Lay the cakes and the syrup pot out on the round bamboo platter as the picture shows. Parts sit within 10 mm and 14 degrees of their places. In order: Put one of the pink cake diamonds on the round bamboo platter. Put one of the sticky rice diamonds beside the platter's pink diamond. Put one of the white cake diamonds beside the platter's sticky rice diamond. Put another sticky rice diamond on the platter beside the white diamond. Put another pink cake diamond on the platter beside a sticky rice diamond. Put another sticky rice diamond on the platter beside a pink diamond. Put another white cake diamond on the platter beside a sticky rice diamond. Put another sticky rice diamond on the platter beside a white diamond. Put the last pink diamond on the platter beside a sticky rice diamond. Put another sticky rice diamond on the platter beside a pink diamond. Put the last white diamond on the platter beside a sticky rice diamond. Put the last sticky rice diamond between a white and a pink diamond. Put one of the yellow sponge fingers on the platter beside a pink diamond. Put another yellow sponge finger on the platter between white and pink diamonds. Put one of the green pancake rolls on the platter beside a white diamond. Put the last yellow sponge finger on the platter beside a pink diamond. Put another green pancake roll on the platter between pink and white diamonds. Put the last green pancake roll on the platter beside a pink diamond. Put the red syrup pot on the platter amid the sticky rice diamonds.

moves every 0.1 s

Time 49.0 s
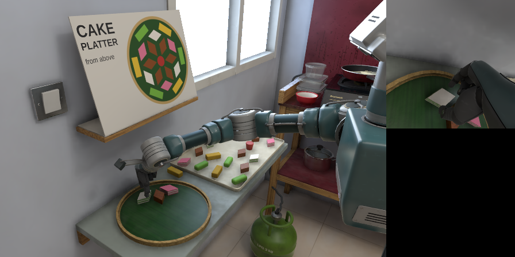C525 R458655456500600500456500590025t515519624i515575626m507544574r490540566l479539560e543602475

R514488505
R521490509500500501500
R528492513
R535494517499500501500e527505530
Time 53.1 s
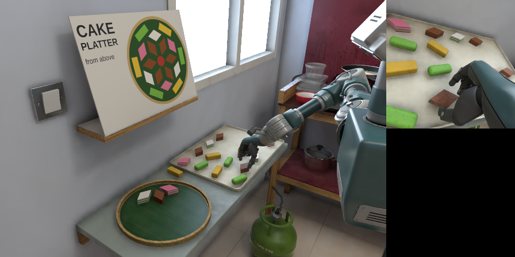C525 R552656507481598491457500590030t515516624i515578626m507544574r490540566l479539560e646576512

R500511499
R500510499
R500507499
R500504499
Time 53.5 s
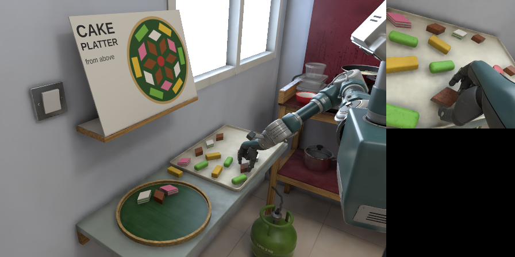C525 R552661507481598491457500590030t515516624i515578626m507544574r490540566l479539560e644578512

hold
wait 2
Rt500506500i500495500
hold
Rt500505500i500495500
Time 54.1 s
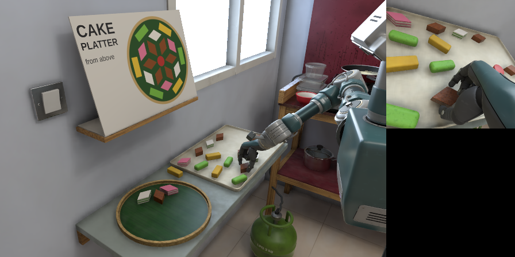C525 R552661507481598491457500590024t515520624i515574626m507544574r490540566l479539560e644578513

Rt500504500i500494500
Rt500504500
Rt500504500i500494500
Rt500501500i500497500
Rt501505499i501493499m500500498r500500498l500500498
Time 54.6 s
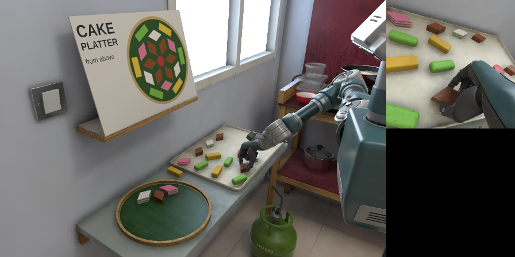C525 R552661507481598491457500590019t515523625i515570626m507544574r490540566l479539560e644578512

Ri501494498m500500497r500500497
Rt501508498i501492498m500500497l501500497
Rt500508499m500500497r500500497
Rt500507499m500500497r500500497l501501498
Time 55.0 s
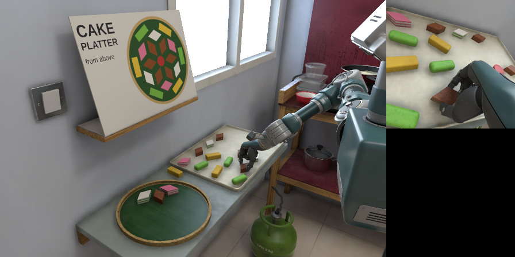C525 R552661507481598491457500590017t515524624i515568625m507544570r491540562l479539556e644578513

Rm500500497l500501498
R500498499m500500497r499501498
R500495498
R500490498r500501498l500501499
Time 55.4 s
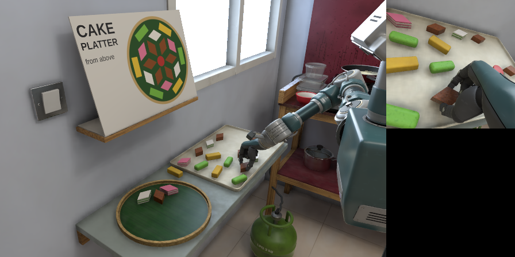C525 R552660507481598491457500590017t515524625i515568625m507544567r490541560l479540555e644578512

R500484499
R498481498
R495482496
R488485492500501500500
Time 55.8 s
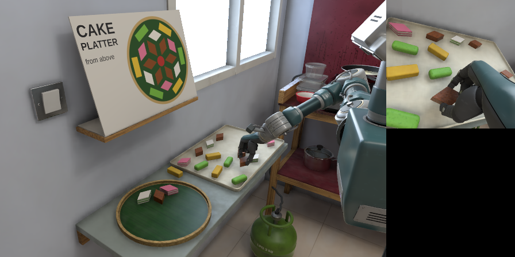C525 R551653506481598492457500590017t515524625i515568625m507544566r490541559l479541554e645576512

R480489487499503500500
R473492482500506500500
R468495477500509500500
R463498472500512500500
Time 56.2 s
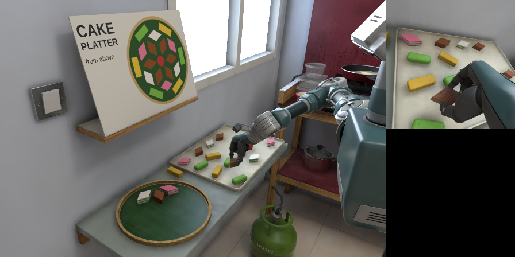C525 R541650499480598492465500594017t515524625i515568625m507544566r490541559l479541554e632585516

R458499470500514500500e429533506
R457500469500516499500e423531498
R457501469501517499500e423529490
R459503469500518500500e427521483
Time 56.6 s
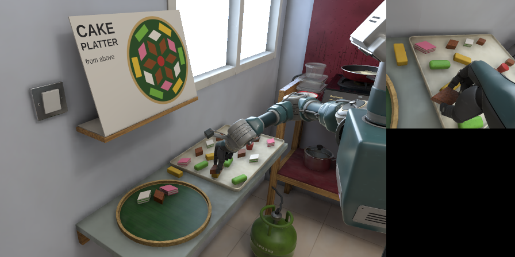C525 R520650484480598498490500600017t515524625i515568625m507544566r490541559l479541554e600599515

R460501471500518500500e430505480
R460498473501518500500e433492477
R460497472501518500500e436485473
R460497471500518500500e440481469
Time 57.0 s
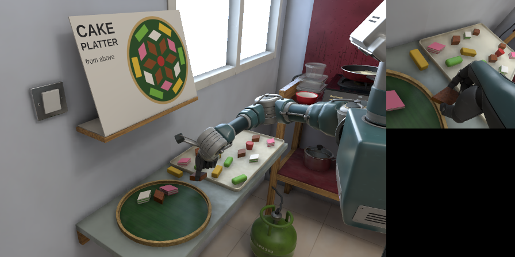C525 R505650474480598503515500599017t515524625i515568625m507544566r490541559l479541554e570598504

R460499470500518500500e444480464
R460500470500518500500e448479459
R459501471500517500500e453481454
R458501472500515500500e459491451
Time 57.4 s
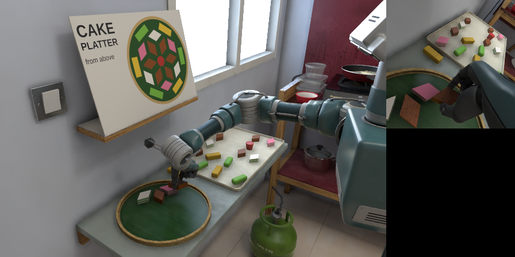C525 R485651460482598509543500590017t515524625i515568625m507544566r490541559l479541554e548590486

R458500471500513501500
R461500473500511501500
R465501476500508500500
R471503480500505500500
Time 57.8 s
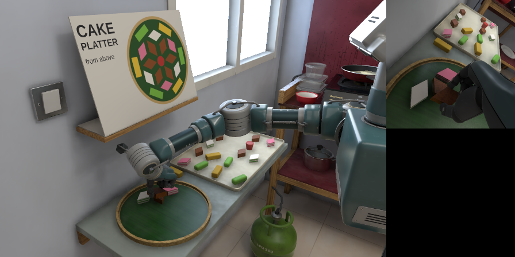C525 R468651449484598511556499583017t515524625i515568625m507544566r490541559l479541554e535590463

R478503483
R486504489
R493505494
R498505498
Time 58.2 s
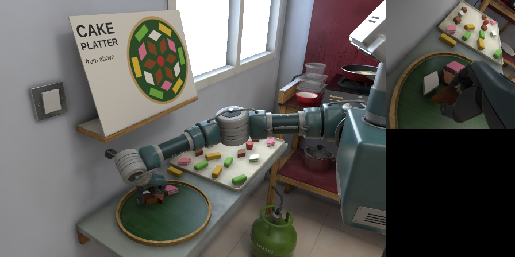C525 R463653445484598512557500582017t515524625i515568625m507544566r490541559l479541554e531592450

R500503499500499501500
hold
hold
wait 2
R502499499
